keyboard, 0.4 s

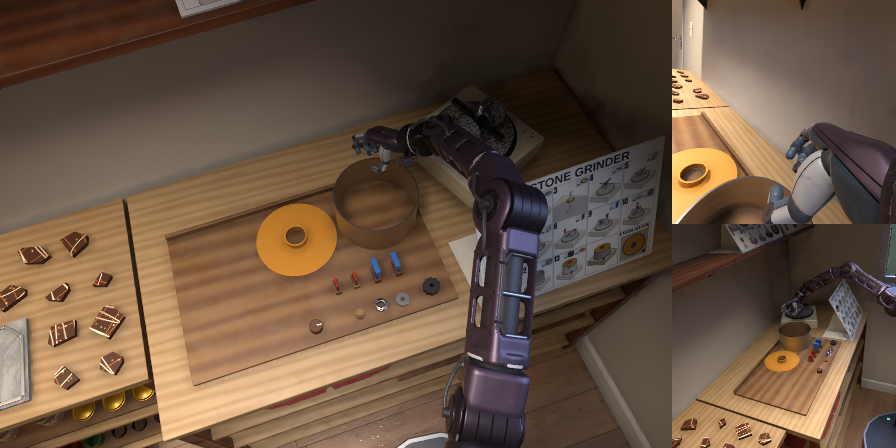R -4 947 658, -44 89 -14, -66 -21 72, 22, tips 14 15 90, 14 63 91, 5 37 62, -9 34 55, -18 33 50. Base. Camera 1156, -6 88 47, 100 7 0

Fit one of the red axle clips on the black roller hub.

> d1 f1 w1 B 11 13 0.2
